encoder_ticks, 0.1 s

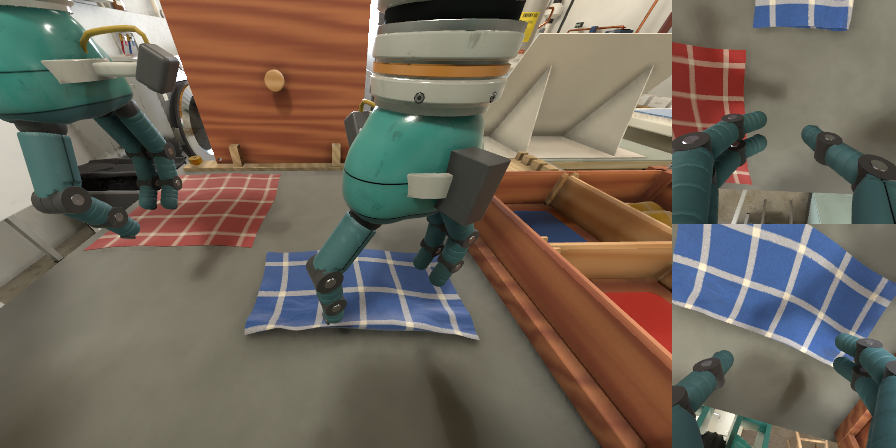R joints 79 40 -73 122 -104 91 -18, 321 -47 70, -1 0 -100, 44 -90 0, 90, tips 0 -54 146, 12 52 147, -12 53 147. L joints 97 70 -92 123 -89 71 -106, 382 197 111, 0 0 -100, -100 -2 0, 30, tips 0 24 145, 12 -23 147, -12 -23 146. Torso joints 474. Base. Head 0 38. Camera 194 0 239, 79 0 -62, 0 -100 0
2948,2499,1222,3437,863,3081,1839,90,0,-54,146,12,52,147,-12,53,147,3152,2842,1000,3443,1037,2857,836,30,0,24,145,12,-23,147,-12,-23,146,474,0,0,2048,2048,2481

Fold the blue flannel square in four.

2938,2474,1221,3416,847,3084,1935,90,0,-55,146,12,53,147,-12,53,147,3152,2842,1000,3443,1037,2857,836,30,0,24,145,12,-23,147,-12,-23,146,474,0,0,2048,2048,2481
